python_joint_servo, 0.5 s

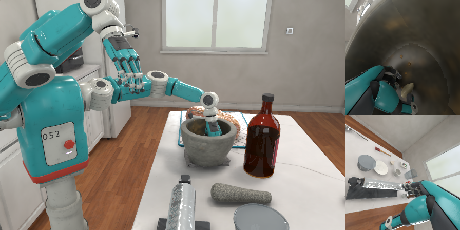R joints 137 -19 -84 25 -91 97 -136, 375 76 371, 0 0 -100, 100 0 0, 63, tips 10 -8 81, 14 69 82, 3 70 83, -8 70 80, -19 69 68. L joints 61 94 -74 66 113 -65 -53, 233 470 55, -31 11 -94, -89 32 33, 19, tips 10 -11 73, 10 -51 73, 4 -29 49, -6 -26 43, -14 -26 39. Torso joints 414. Camera 815 -175 500, -72 59 -36, 63 77 0
right.servo_j([2.387, -0.324, -1.469, 0.433, -1.588, 1.693, -2.378])
right.gripper.move(0.063)
right.move_thumb(0.010, -0.008, 0.081)
right.move_index(0.014, 0.069, 0.082)
right.move_middle(0.003, 0.070, 0.083)
right.move_ring(-0.008, 0.070, 0.080)
right.move_little(-0.019, 0.069, 0.068)
left.servo_j([1.070, 1.638, -1.283, 1.154, 1.971, -1.137, -0.923])
left.gripper.move(0.019)
left.move_thumb(0.010, -0.011, 0.073)
left.move_index(0.010, -0.051, 0.073)
left.move_middle(0.004, -0.029, 0.049)
left.move_ring(-0.006, -0.026, 0.043)
left.move_little(-0.014, -0.026, 0.039)
torso.move(0.414)

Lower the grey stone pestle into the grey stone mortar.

left.servo_j([1.164, 1.658, -1.122, 1.166, 1.845, -1.356, -0.861])
left.gripper.move(0.020)
left.move_thumb(0.010, -0.010, 0.073)
left.move_index(0.011, -0.051, 0.072)
left.move_middle(0.004, -0.029, 0.048)
